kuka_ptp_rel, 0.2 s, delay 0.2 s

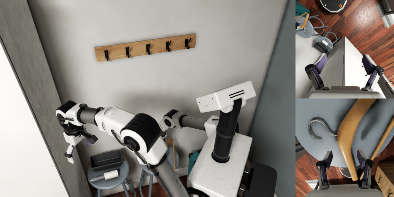R joints 75 14 56 10 -20 -153, 542 -389 730, -1 0 -100, -77 -64 1, 70. L joints 157 0 79 0 -78 0, 564 247 1433, 0 0 -100, 0 100 0, 96. Torso joints 845. Camera -24 634 2149, 44 -69 -58, -86 -51 -5

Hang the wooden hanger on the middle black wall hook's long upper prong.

R: PTP_REL {A1 -2.16, A2 -0.23, A3 -3.29, A4 0.44, A5 -1.21, A6 0.07}
